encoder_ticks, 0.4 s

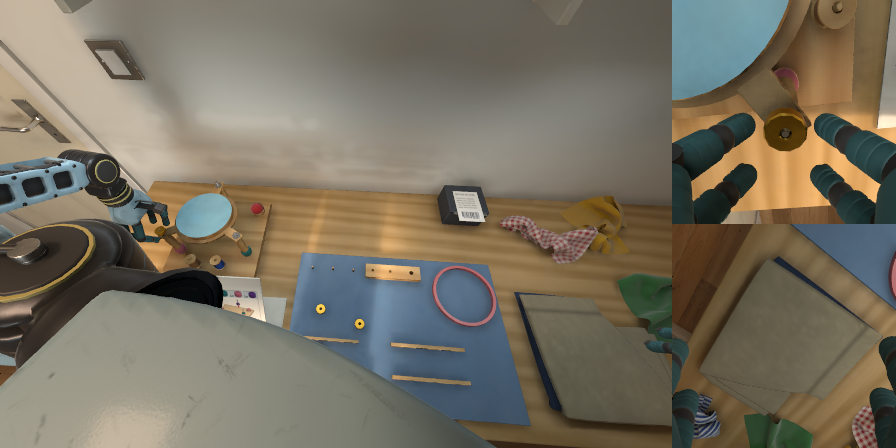R joints 86 94 -88 113 90 -88 -41, 378 -439 283, 0 0 -100, 50 87 0, 112, tips 19 -66 131, 19 66 131, -19 66 131, -19 -66 131. L joints 78 117 -112 97 88 -57 -1, 189 624 139, -2 5 -100, -94 -33 1, 35, tips 19 26 131, 19 -25 131, -19 -26 131, -19 26 131. Torso joints 805. Base. Head 29 57. Camera 112 34 712, 47 26 -84, 48 -88 0
3028,3118,1045,3332,3067,1049,1577,112,19,-66,131,19,66,131,-19,66,131,-19,-66,131,2936,3384,774,3153,3052,1397,2042,35,19,26,131,19,-25,131,-19,-26,131,-19,26,131,805,0,0,2048,2374,2700

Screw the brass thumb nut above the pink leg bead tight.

3028,3118,1045,3332,3067,1050,1577,112,19,-66,131,19,66,131,-19,66,131,-19,-66,131,2934,3387,773,3165,3078,1399,2210,35,19,26,131,19,-25,131,-19,-25,131,-19,25,131,805,0,0,2048,2374,2699
